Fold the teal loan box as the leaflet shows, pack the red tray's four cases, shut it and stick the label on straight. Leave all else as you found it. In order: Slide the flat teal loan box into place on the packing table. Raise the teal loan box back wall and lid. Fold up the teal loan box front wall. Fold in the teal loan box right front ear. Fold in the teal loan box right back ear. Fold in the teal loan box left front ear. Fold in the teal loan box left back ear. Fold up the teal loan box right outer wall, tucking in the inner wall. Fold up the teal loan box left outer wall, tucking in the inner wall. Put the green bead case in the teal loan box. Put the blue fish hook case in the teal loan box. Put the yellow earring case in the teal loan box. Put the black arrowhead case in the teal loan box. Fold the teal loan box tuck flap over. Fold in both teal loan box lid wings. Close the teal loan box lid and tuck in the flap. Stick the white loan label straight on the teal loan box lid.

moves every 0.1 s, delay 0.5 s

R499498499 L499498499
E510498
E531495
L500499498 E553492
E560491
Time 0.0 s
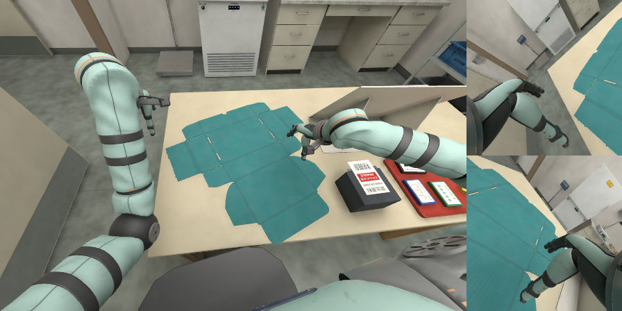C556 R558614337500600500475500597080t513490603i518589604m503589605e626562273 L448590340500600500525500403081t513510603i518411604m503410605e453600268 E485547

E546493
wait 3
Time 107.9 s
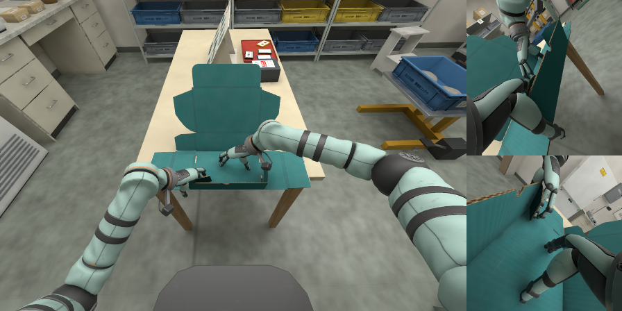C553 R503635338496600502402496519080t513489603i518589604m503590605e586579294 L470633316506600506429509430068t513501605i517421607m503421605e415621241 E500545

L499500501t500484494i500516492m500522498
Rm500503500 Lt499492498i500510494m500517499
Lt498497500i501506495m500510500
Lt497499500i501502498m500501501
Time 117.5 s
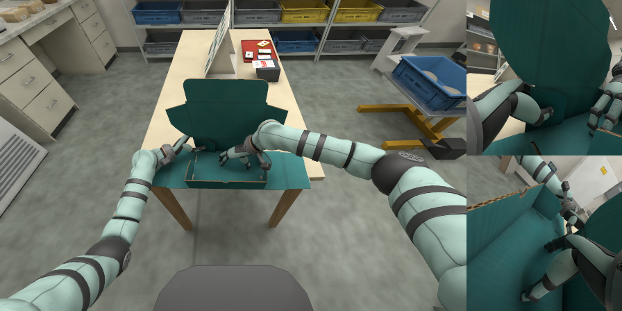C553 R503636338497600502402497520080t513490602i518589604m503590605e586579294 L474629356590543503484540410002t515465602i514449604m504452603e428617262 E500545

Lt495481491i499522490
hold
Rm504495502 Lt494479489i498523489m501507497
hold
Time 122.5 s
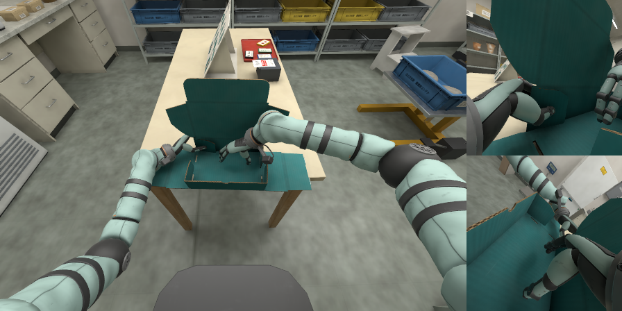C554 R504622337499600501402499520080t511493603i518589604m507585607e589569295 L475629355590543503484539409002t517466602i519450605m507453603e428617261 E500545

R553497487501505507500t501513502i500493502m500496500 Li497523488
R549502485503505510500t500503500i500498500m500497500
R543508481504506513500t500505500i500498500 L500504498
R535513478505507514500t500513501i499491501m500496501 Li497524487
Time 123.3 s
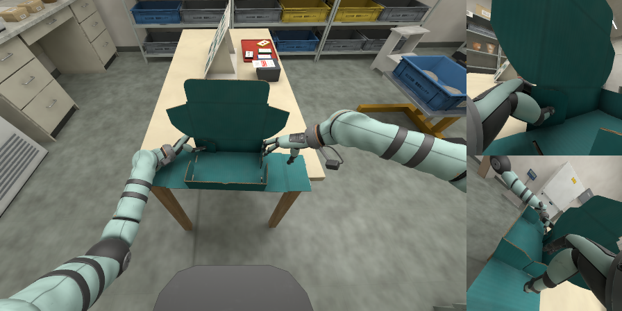C554 R540613327478597509409476533068t513501605i518581607m503583605e624565264 L475629356590543503484540409002t517466602i518450605m507453602e428617262 E500545

R508519478508506516500t500499500i500504498 L500505499
R501520479509506516500i500504498 Li497523487m497513491
R494519479509506515500t500505501i500505499m500499500
R490519480509505515500t501500500i501508498e454548457
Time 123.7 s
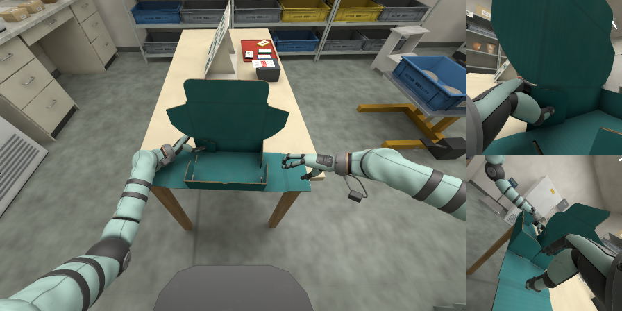C554 R551620318458588521421453538064t513502605i517578607m504580605e629577241 L474629356590543503484539409002t517466602i519450605m507453602e428617262 E500545

R488519482509504515500t500500499i501503499m500499500e443546461 L500505499i497525486
R489524488509504515500t500499499i500500499e438541475 L500506499e497500500
R490531496510504515500t500501500i500497500m500498500e438535493
R491537503510503514500i500497499e440530512 Lt501471482i497523488m501506498
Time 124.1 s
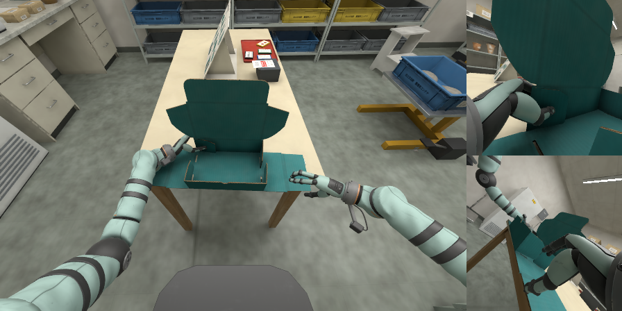C553 R553628309441572536438431537066t512500605i517579607m504579605e617599219 L474629356590543503484540409001t517466602i519450605m505454602e428617263 E500545

R492540508509502514500i500496500e445524528
R493529507506501510500i500496500e464514526
R496510503t500504500i500499500m500499500 Lt498474483i497525487m500508496
R499501500500500500500t500499500m500501500
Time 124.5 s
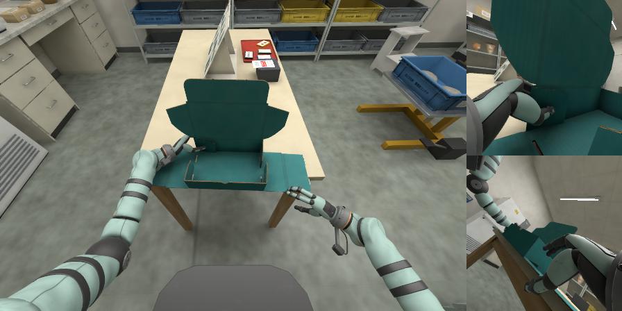C553 R548637303429550550459414529066t513501604i518582606m504578605e591617208 L474629356590543503484540410001t517465602i519450605m503455601e427617263 E500545

Rt500499500i500499500m500500499 Lt497476485m499509496
R500499501i500498500m500500499
R500498511500501499500m500499500
R501497525500502499500t500501500m500499501
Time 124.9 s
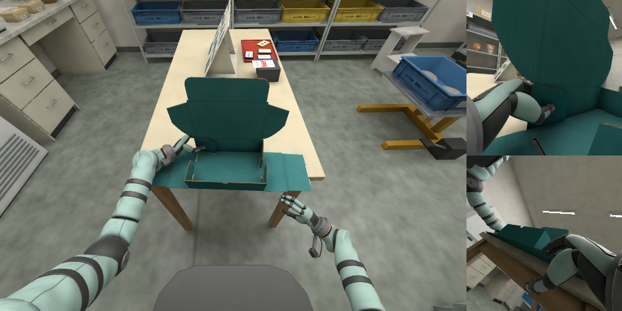C554 R545651305423530557476405518062t513502605i518578606m504577605e575624217 L475630356590543503484540410000t520463601i519448605m505453602e427617262 E500545

R502488524499501499500
R502476513498498498500t500512500i500492500m500496500 Lt496476485m501509495
R501469505497495495500t501524498i500485500m500492499e507498496
R499466503496492493500t502535493i499477497m500488498e508498498
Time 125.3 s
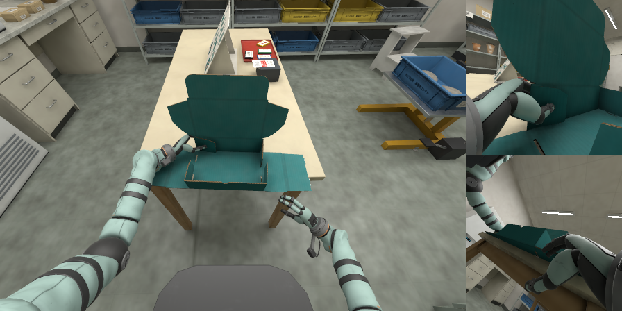C554 R545651306424531557476405518061t513502605i518577605m504576605e575624219 L474630356590543504484540410000t520463601i518448605m503454603e427617262 E500545

R499470504496491493500t500497500i500499500m500498500 Lt495477486i498527486
R502476506496491494500t499489501i500503500m499500501
R505479506497491495500t499481503i501510501m499507502
R505480506497490495500t499495500i500501500m499503501
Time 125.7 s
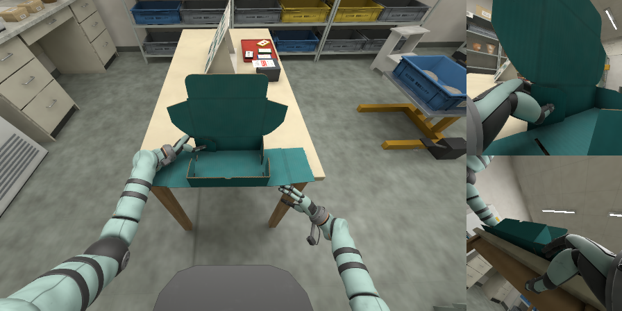C554 R545644314424534555472406520050t513509605i518572606m504572605e577624221 L474630356590543504485540410000t520462601i518448605m503455602e427617262 E500545

R503475511497489494500t500494500i500505500m499509501 Lt494478487i498528486
R500469517497487492500t500501500i500499500m499505501
R495466520497485491500t500495500i500505500m499510500
R491468521498485490500t500499500i500501500m500506500
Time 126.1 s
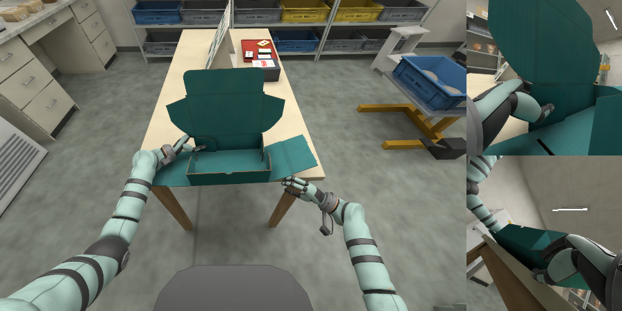C554 R546633316421545542460411521034t513517604i517564605m504563605e586621225 L474629356590543504485540410000t520462601i518447605m503455602e427617262 E500545

R487471521498486491500t500494500i500506500m500511499 Lt493478487m502508495
R484474520499487491500t500490500i500509500m500514498
R479479516499490490500m500513498
R474487512499494488500i500505500m500509499
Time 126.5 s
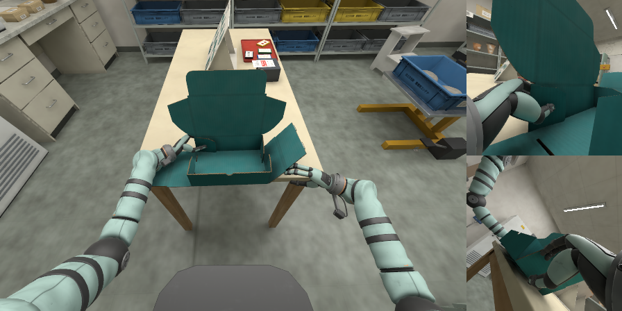C554 R547621321421555525447417517043t513512605i518567605m503568606e598614240 L474630356590543504485540410000t520462601i517447605m503455602e427617262 E500545

R472492507499497486500m501505500 Lt491477487
R473496502500499485500m501501500
R476499500500500485500m500499500
R478503500500501484500m500498501
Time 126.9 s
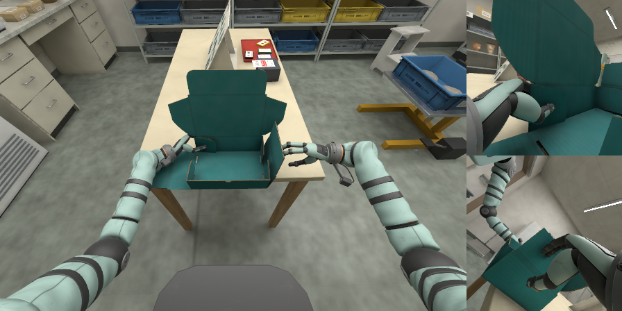C554 R541610330426567507433426506061t512504605i518575605m503581605e601604259 L474630356590543504484540410000t521463601i518448605m505454602e427617262 E500545

R485508500500500484500m500498501 Lt490477486m498510494
R495512500500500484500m500498501
R504513499502500485500m500497501
R508512499504500486500m500496501
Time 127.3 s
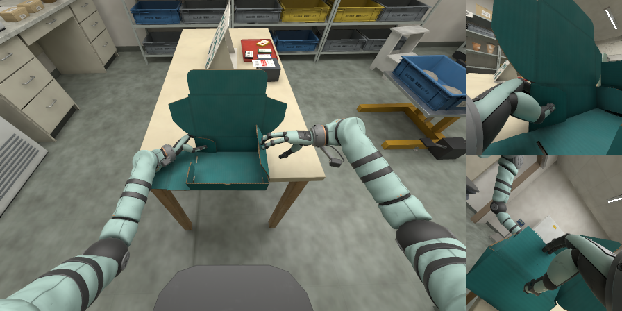C554 R530608332442581503419442504068t512500605i518578605m504585604e600599268 L474630356590543503484540410000t521463601i518448605m506454602e427617262 E500545

R508511499506501486500m500495501 Lt490478487
R507509499508501487500t500501500m500498500
R501510498509501489500t500505500i500495500m500495500
R493513498508501491500m500494500
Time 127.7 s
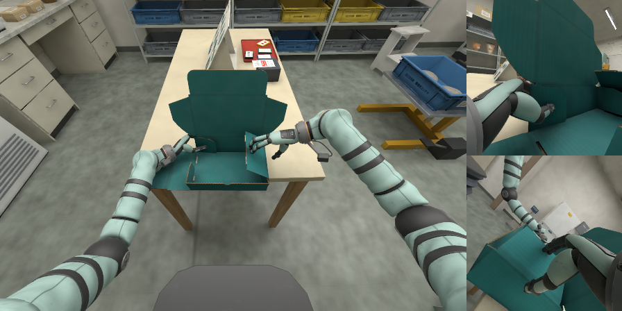C554 R526613333463593503407463504068t512500605i518578605m504583605e601594273 L475630356590543503484540410000t520463601i517448605m501456601e427617262 E500545

R488516499508501492500t500505500m500495500 Lt489478486
R487517499509501492500t500505500i501493500m500495500
R488516499509502492500t500505500i501499500m500495500
R491514498508502492500t500505500m500494500
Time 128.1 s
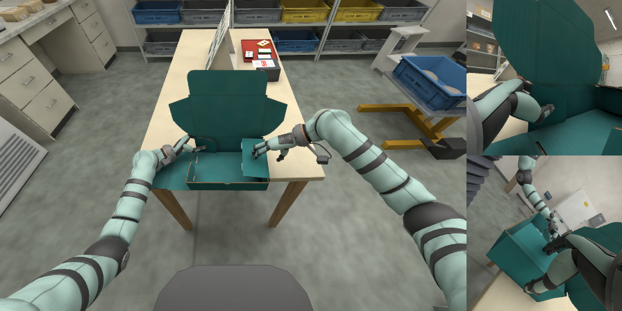C554 R530618333482598513402482503068t512500605i518581605m504582605e603593272 L475630356590543503484540410000t519463601i517448605m501456601e427617262 E500545

R497513498508502493500t500504500m500490500
R501513499508501497500t500505500m500501500
R506509500507500499500t500509500m500502500 Lm503509494
R509505502506500499500t500507500
